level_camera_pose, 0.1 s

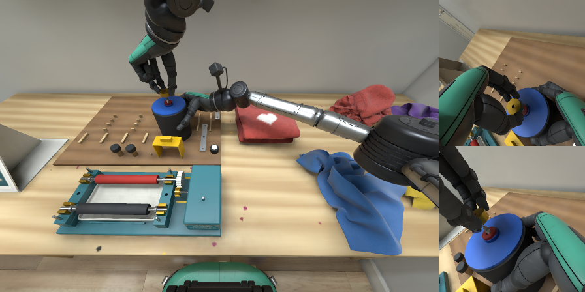R -147 297 375, -77 45 -45, -50 0 87, 96, tips 15 -12 122, 20 101 126, 4 97 125, -12 97 122, -28 98 105. L -146 201 372, -1 100 -1, 87 0 -50, 22, tips 15 -27 124, 23 -63 125, 6 -66 125, -10 -43 56, -22 -42 51. Base. Head 0 34. Camera 373, 0 76 65, 100 0 0
R463574344423545455450500587096t500500500i500500500m500500500r500500500l500500500 L464550343499600499587500450022t500500500i500500500m500500500r500500500l500500500 B500500500 E500500

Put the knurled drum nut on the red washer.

R463574343423545456450500587080t501546501i500473503m500481499r500493501l500496502 L464550343499600499587501450007t501486496i499507498m500508497r500501500l501500500
